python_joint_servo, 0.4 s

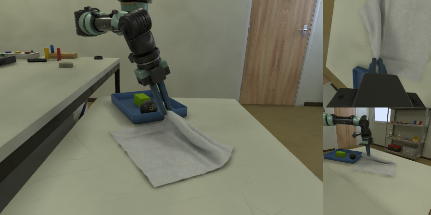R joints 31 88 -89 72 109 -85 14, 537 129 796, -17 33 -93, 42 -83 -37, 7. Torso joints 412. Camera 1189 103 1019, -95 2 -32, 1 100 2
arm.servo_j([0.536, 1.537, -1.555, 1.263, 1.899, -1.481, 0.247])
arm.gripper.move(0.007)
torso.move(0.412)

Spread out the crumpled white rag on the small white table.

arm.servo_j([0.528, 1.415, -1.486, 0.933, 1.997, -1.590, -0.065])
arm.gripper.move(0.005)
